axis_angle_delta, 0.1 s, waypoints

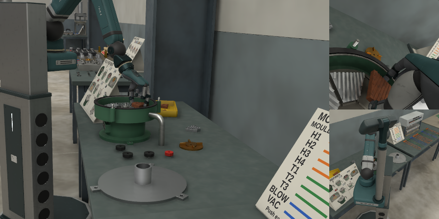R 96 -523 153, -7 -1 -100, 14 -99 0, 29, tips 15 18 124, 15 79 125, 6 44 67. Base. Camera -1051 -1525 482, 78 59 -23, 61 -79 4

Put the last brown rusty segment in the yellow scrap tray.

position: -0.1 0.0 1.0; rotation: 0.52 -0.80 -0.30 0.4; gripper: 1.4; thumb: 0.2 2.7 -0.6; index: 0.3 -2.7 -0.7; middle: 0.0 0.0 -0.2
base: 0.0 0.0 0.0
